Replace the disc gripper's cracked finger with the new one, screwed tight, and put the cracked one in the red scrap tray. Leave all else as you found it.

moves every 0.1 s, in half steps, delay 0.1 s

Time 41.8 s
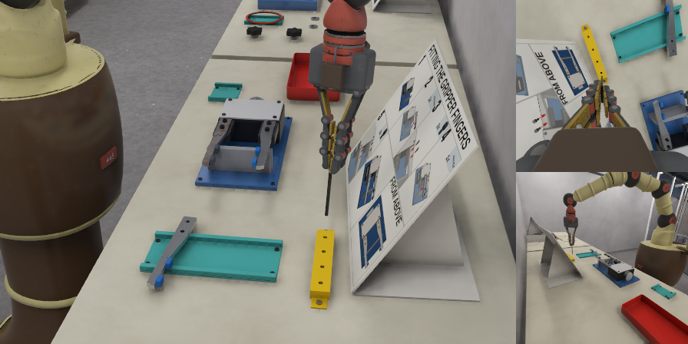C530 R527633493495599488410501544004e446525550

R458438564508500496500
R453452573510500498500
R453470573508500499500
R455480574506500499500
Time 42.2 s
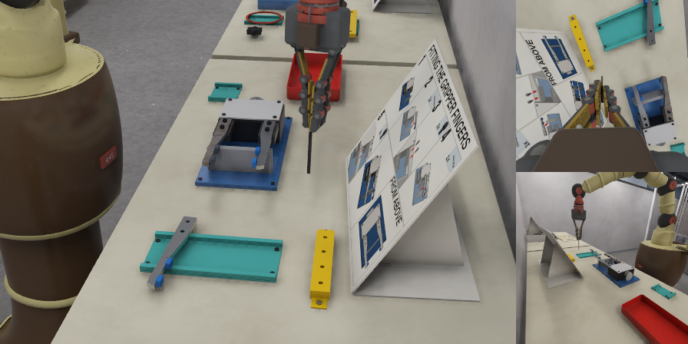C530 R518622507499600494410501544004e436512557

R452486577506500499500
R446486582506500499500
R440490583506500499500
R439492584506500499500
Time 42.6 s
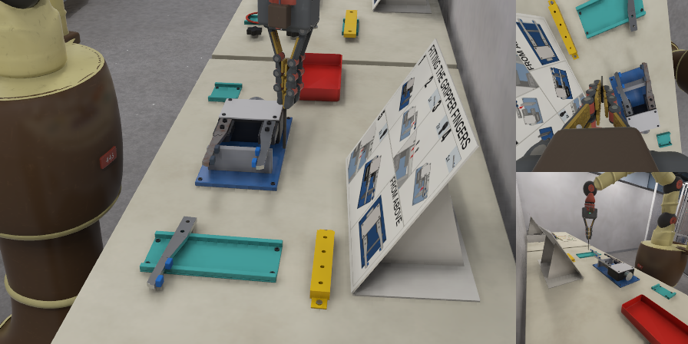C530 R508619524500600497410501544004e425503566

R441496581506500499500
R443496580506500499500
R444500578
R444502578
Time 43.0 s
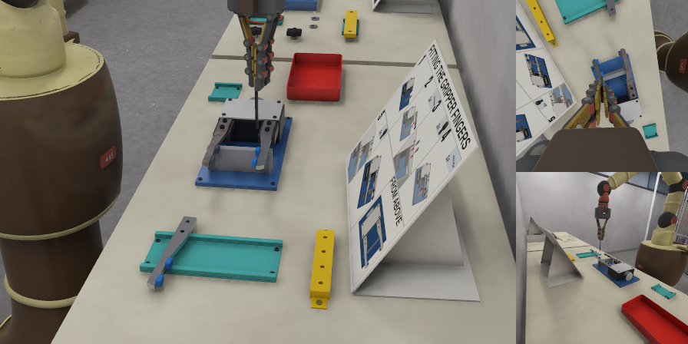C530 R495619541501600499410501544004e413497575

R447512578
R449520575
R456522563
R461518548
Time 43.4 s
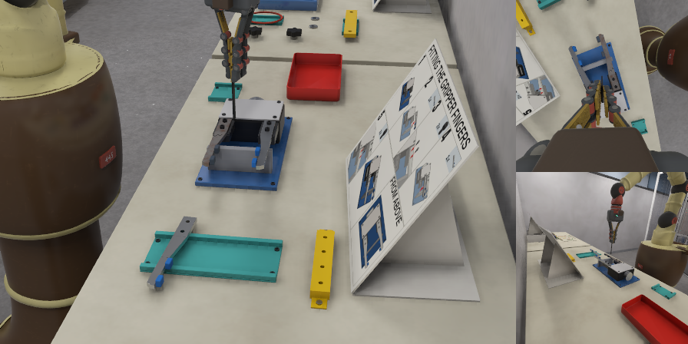C530 R486621556501600499410501544004e403494583

R469512534
R478506523
R488502511
hold
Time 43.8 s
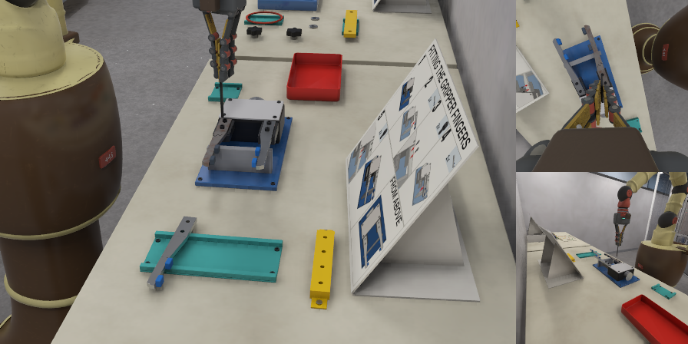C530 R479625565501600500410501544004e398493585

hold
hold
hold
hold
R497496497
